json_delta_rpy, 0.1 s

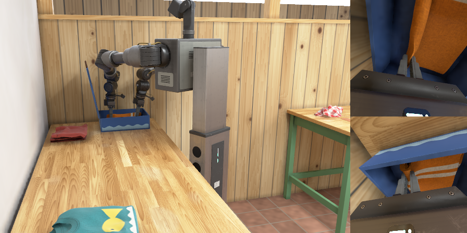R 560 -28 67, 22 9 -97, -85 50 -15, 9. L 648 129 67, 14 -5 -99, -86 49 -15, 9. Base. Camera -1193 1327 590, 69 -68 -24, -70 -71 0

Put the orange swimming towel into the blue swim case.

{"right": {"position": {"x": 2.7, "y": -1.7, "z": -5.1}, "rotation": {"roll": -0.4, "pitch": -0.4, "yaw": 0.0}, "grip": 0.05}, "left": {"position": {"x": 3.1, "y": -1.8, "z": -4.4}, "grip": 0.05}}
